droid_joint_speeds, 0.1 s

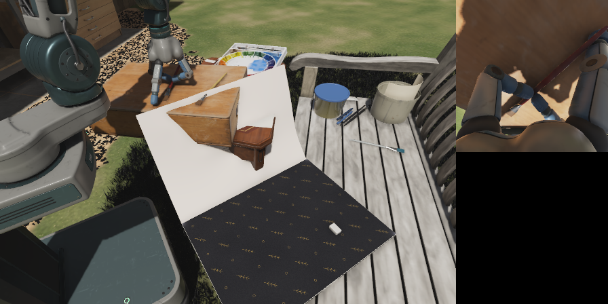R joints -25 -4 8 131 0 40 74, 462 206 296, 0 0 -100, 71 -71 0, 2, tips 0 -10 127, 121 0 141, 0 11 128, -122 0 140. Torso joints 405. Camera 290 -564 705, 30 66 -69, 88 -47 -6

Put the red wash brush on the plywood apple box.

[0.00, 0.00, 0.00, 0.00, 0.00, 0.00, 0.00, 1.00, 0.000, 0.000, 0.000, 0.000, 0.000, 0.000, 0.000, 0.000, 0.000, 0.000, 0.000, 0.000, 0.000]
